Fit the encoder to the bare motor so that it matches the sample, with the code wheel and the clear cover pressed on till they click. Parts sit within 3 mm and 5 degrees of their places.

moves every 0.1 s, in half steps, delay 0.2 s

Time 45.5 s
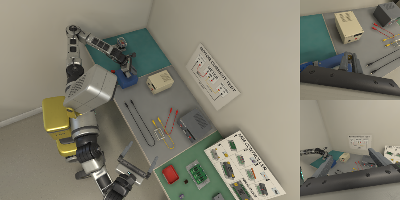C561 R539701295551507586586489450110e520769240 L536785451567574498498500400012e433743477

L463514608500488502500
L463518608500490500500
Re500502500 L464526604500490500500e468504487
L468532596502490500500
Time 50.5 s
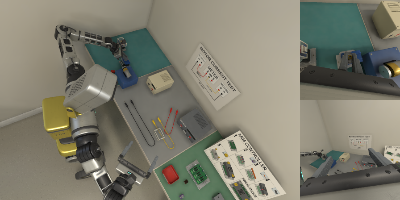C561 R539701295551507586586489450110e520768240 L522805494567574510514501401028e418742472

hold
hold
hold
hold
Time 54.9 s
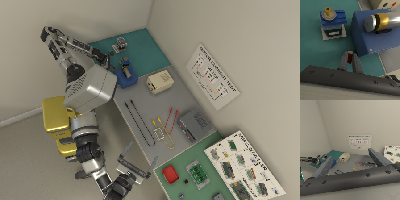C561 R539701295551507586586489450110e520768240 L499814472561579506509500400015e401739462

L512458505499542502500
L516472508498552500500
L518482508500556498500
L518486506500558498500
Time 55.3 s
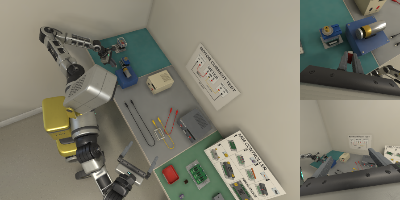C561 R539701295551507586586489450110e520769240 L502805473559580488481500402015e402740463

L516488506500558500500
L515490511500556500500
L514490513500556500500
L514490513500554500500
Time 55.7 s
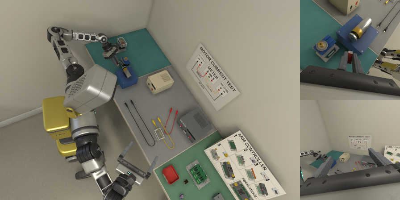C561 R539701295551507586586489450110e520768240 L505802475550579464442499418015e412743469

L514492513500546500500
L513494511500538500500
L511496510502526500500
L506498507502516500500
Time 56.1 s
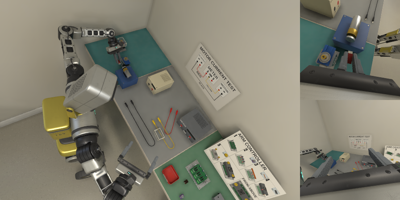C561 R539701295551507586586489450110e520768240 L508800478535579449418499443015e425744475

L503498503500508500500
hold
hold
hold
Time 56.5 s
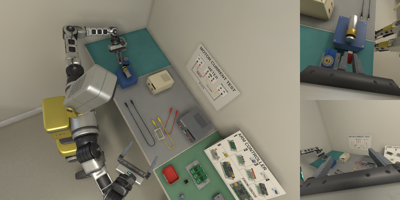C561 R539701295551507586586489450110e520768240 L509799479531579447414500450015e428744476

hold
L511502503503500495500
L525502508504500493500
L538500511507500488500
L548500513508498484500
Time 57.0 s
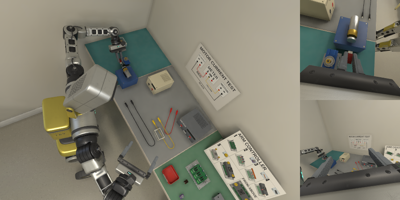C561 R539701295551507586586489450110e520768240 L511800480533579448414503450015e430744476

L550500512510498483500
L547502513509500485500
L538502511507500488500
L527502508506500490500
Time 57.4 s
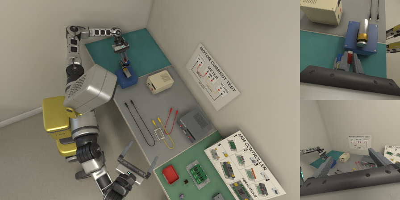C561 R539701295551507586586489450110e520768240 L521800482542578453415516450015e434744477

L516502504
L507504502501500498500
L502510500
L500514500
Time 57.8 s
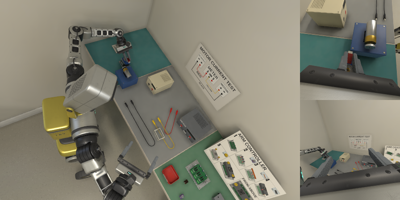C561 R539701295551507586586489450110e520768240 L525800484545577456416521451015e436744477

L500514500
L500514500
hold
hold
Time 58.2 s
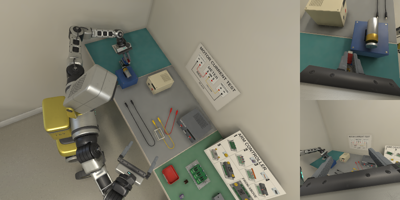C561 R539701295551507586586489450110e520768240 L525803484545577456416521451015e437745477

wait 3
L498504500
L498508500
L500512500
L500510498
